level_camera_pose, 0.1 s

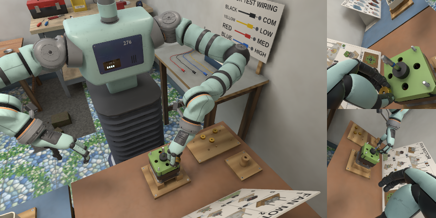R -274 452 324, 0 100 0, 100 0 -8, 65, tips 12 1 104, 20 78 105, 5 79 105. L 17 542 371, 1 100 1, 59 -1 81, 7, tips 16 -29 104, 19 -48 104, 5 -49 104. Base. Camera 664, -3 66 75, 100 5 0
R431613331500600500600500492065t500500500i500500500m500500500 L504636343501600501559499581007t500500500i500500500m500500500 B500500500

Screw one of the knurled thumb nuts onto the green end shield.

Ri500501500 L505635342501600501589499546000t498492497i500502499m500504498
